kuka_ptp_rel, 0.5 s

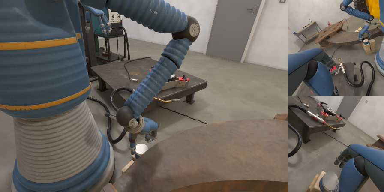R joints 72 28 -3 120 -24 83 -11, 259 -407 72, 0 0 -100, 100 0 0, 112, tips 27 6 198, 42 144 200, 11 144 200, -19 65 107. L joints 143 30 -5 102 26 -43 -115, 590 373 526, 0 -1 -100, -29 96 0, 154, tips 26 17 196, 37 -167 198, 7 -168 200, -22 -169 194. Torso joints 121. Camera -244 -802 744, 68 53 -50, 63 -77 4

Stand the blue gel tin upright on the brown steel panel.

R: PTP_REL {A1 -5.92, A2 -1.35, A3 3.03, A4 -8.08, A5 1.20, A6 -2.10, A7 1.36}
R: GRIP(112.6)
